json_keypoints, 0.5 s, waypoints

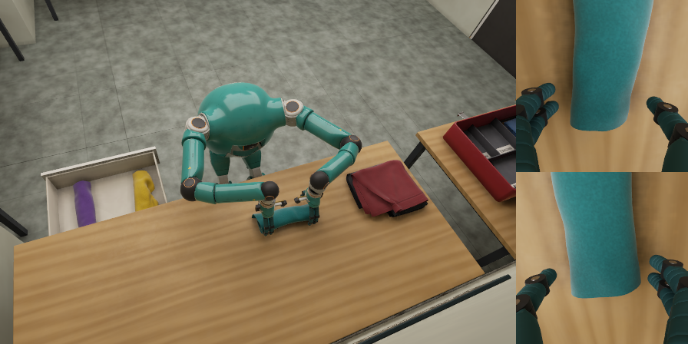R 543 -48 845, 3 0 -100, 100 -5 3, 110, tips 0 -64 147, 12 63 147, -12 64 148. L 553 151 846, 3 0 -100, -100 5 -3, 107, tips 0 62 146, 12 -62 147, -12 -60 147. Base. Camera 1078 -364 2130, -50 24 -83, 31 95 8
{"right": {"points": [539.5, -48.1, 964.7, 478.4, -44.7, 842.7, 608.0, -50.9, 846.7], "thumb": [0.0, -63.5, 146.7], "index": [11.5, 63.0, 147.4], "middle": [-11.5, 63.5, 147.7]}, "left": {"points": [549.6, 151.4, 965.9, 490.3, 154.3, 843.9, 616.6, 147.8, 847.9], "thumb": [0.0, 62.5, 146.4], "index": [11.5, -62.1, 147.4], "middle": [-11.5, -60.3, 147.2]}, "base": [0.0, 0.0, 0.000]}

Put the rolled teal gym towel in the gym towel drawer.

{"right": {"points": [543.5, -48.3, 944.8, 476.6, -45.0, 824.8, 610.4, -51.5, 824.8], "thumb": [0.0, -66.1, 145.4], "index": [11.5, 65.4, 146.3], "middle": [-11.5, 64.9, 146.6]}, "left": {"points": [554.3, 150.7, 945.8, 491.2, 154.5, 825.8, 617.2, 148.0, 825.7], "thumb": [0.0, 62.5, 146.0], "index": [11.5, -61.3, 147.2], "middle": [-11.5, -60.3, 147.4]}, "base": [0.1, 0.0, 0.000]}
